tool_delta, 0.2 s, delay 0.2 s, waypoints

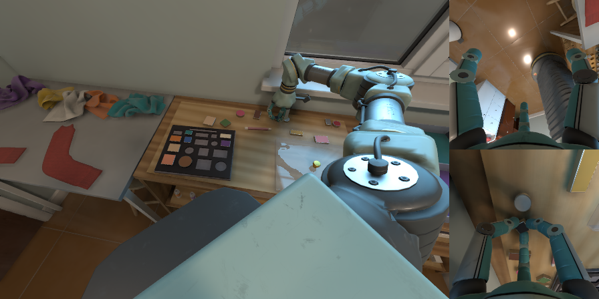R 247 572 594, 0 100 0, -64 0 -77, 17, tips 0 -18 147, 10 6 147, -17 10 148. L -647 257 -23, 0 100 0, 20 0 98, 142, tips 0 82 147, 71 -41 147, -71 -41 147. Base. Head -34 54. Camera 599, 0 81 58, 100 0 0

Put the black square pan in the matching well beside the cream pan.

R497505487500500499483t500507497i493495497m510495494 L500500500 B500500500 E499500
